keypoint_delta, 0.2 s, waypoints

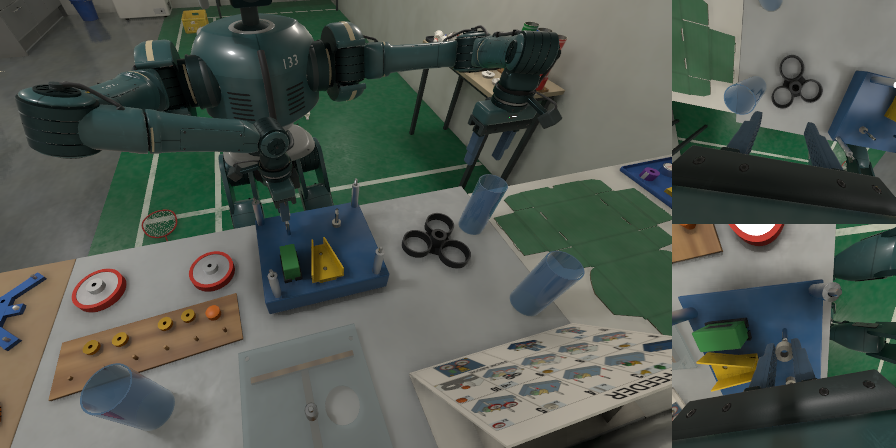R -123 541 504, 0 100 0, -37 0 93, 21. L 329 401 546, 0 100 0, -97 0 -26, 60. Base. Camera 693, 1 76 65, 100 -1 0

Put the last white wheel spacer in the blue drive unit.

R500506500492500520508500480 L499501499502500500501500502 B500500500
